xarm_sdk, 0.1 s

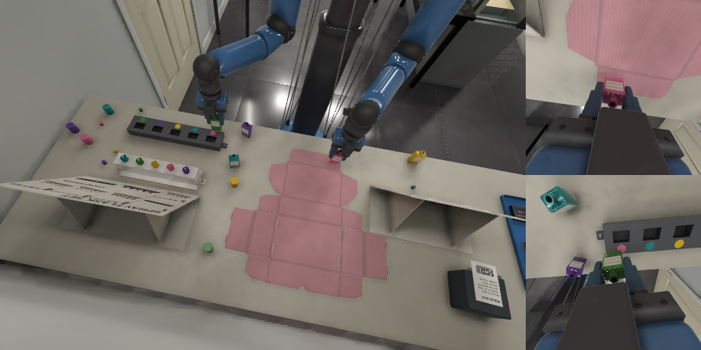R 360 -393 121, -1 -1 -100, 11 -99 0, 37. L 391 66 92, 0 0 -100, 0 -100 0, 37. Base. Camera 892 -161 827, -44 -3 -90, -19 98 6
right.set_servo_cartesian([360.4, -393.5, 120.8, 179.7, 0.3, 6.2])
right.set_gripper_position(337)
left.set_servo_cartesian([390.7, 66.1, 91.8, 179.8, 0.0, 0.3])
left.set_gripper_position(337)
base.move(0.0, 0.0, 0.0)

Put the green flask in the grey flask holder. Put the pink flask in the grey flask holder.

right.set_servo_cartesian([359.9, -396.1, 119.2, 180.0, 0.3, 6.2])
right.set_gripper_position(253)
left.set_servo_cartesian([390.6, 63.6, 92.3, 180.0, 0.0, 0.3])
left.set_gripper_position(253)
base.move(0.0, -37.9, 0.1)
